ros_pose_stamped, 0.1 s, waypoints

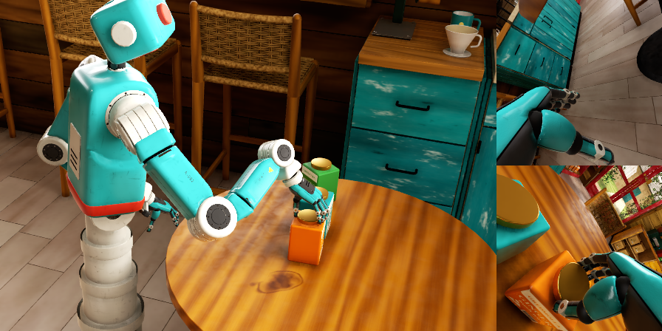R 380 -255 854, 0 0 -100, 77 -64 0, 46, tips 10 5 82, 15 60 83, 3 62 83, -9 58 80, -18 58 72. L 190 131 643, 0 0 -100, -100 0 0, 63, tips 10 8 81, 14 -69 82, 3 -70 83, -8 -70 80, -19 -69 68. Camera -338 -1264 1615, 43 77 -47, 89 -46 5
right_pose: {position: {x: 0.3805, y: -0.2546, z: 0.8542}, orientation: {x: 0.905, y: 0.426, z: 0.002, w: 0.000}}
right_gripper: {position: 0.0457}
right_thumb: {thumb_x: 0.0098, thumb_y: 0.0055, thumb_z: 0.0823}
right_index: {index_x: 0.0146, index_y: 0.0600, index_z: 0.0827}
right_middle: {middle_x: 0.0031, middle_y: 0.0621, middle_z: 0.0826}
right_ring: {ring_x: -0.0086, ring_y: 0.0577, ring_z: 0.0805}
right_little: {little_x: -0.0185, little_y: 0.0584, little_z: 0.0719}
left_pose: {position: {x: 0.1895, y: 0.1315, z: 0.6432}, orientation: {x: 0.707, y: -0.707, z: -0.001, w: 0.000}}
left_gripper: {position: 0.0634}
left_thumb: {thumb_x: 0.0099, thumb_y: 0.0076, thumb_z: 0.0813}
left_index: {index_x: 0.0139, index_y: -0.0694, index_z: 0.0821}
left_middle: {middle_x: 0.0027, middle_y: -0.0697, middle_z: 0.0827}
left_ring: {ring_x: -0.0083, ring_y: -0.0703, ring_z: 0.0802}
left_little: {little_x: -0.0186, little_y: -0.0686, little_z: 0.0676}

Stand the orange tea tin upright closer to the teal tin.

right_pose: {position: {x: 0.3802, y: -0.2552, z: 0.8538}, orientation: {x: 0.906, y: 0.423, z: 0.002, w: 0.000}}
right_gripper: {position: 0.0319}
right_thumb: {thumb_x: 0.0098, thumb_y: 0.0047, thumb_z: 0.0823}
right_index: {index_x: 0.0148, index_y: 0.0607, index_z: 0.0829}
right_middle: {middle_x: 0.0031, middle_y: 0.0630, middle_z: 0.0828}
right_ring: {ring_x: -0.0086, ring_y: 0.0585, ring_z: 0.0805}
right_little: {little_x: -0.0185, little_y: 0.0585, little_z: 0.0719}
left_pose: {position: {x: 0.1892, y: 0.1308, z: 0.6432}, orientation: {x: 0.707, y: -0.707, z: -0.001, w: 0.000}}
